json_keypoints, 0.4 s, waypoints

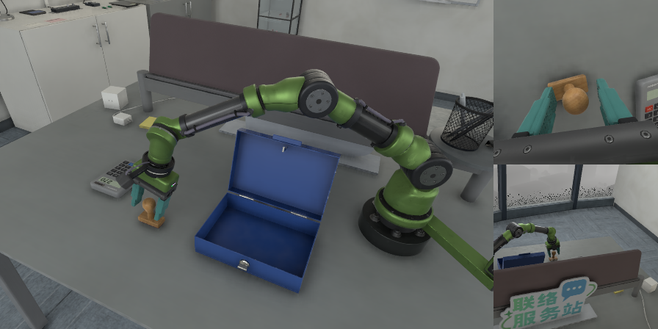R 583 -227 802, 26 -10 -96, 67 -70 25, 58. Camera 595 365 1348, -33 -74 -59, -93 37 6
{"arm": {"points": [552.1, -215.2, 917.4, 556.8, -199.7, 792.2, 608.9, -254.2, 811.7]}}

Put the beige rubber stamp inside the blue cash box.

{"arm": {"points": [552.2, -214.9, 917.6, 570.5, -213.5, 797.5, 595.9, -240.1, 807.0]}}
